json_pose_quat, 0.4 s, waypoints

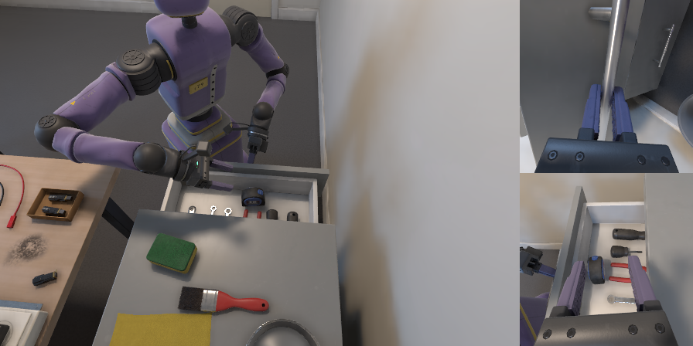R 429 -149 222, 51 69 -51, 80 -59 0, 46. L 339 -14 39, 45 -69 -57, -40 41 -82, 12. Camera 749 -319 799, -41 35 -84, 64 76 0
{"right": {"position": [0.429, -0.149, 0.222], "rotation": [0.220, -0.776, -0.393, -0.442], "gripper": 0.046}, "left": {"position": [0.339, -0.014, 0.039], "rotation": [0.105, -0.300, 0.832, -0.454], "gripper": 0.012}}

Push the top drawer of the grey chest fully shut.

{"right": {"position": [0.429, -0.149, 0.223], "rotation": [0.221, -0.776, -0.392, -0.442]}, "left": {"position": [0.428, -0.103, 0.037], "rotation": [0.105, -0.300, 0.834, -0.450], "gripper": 0.000}}
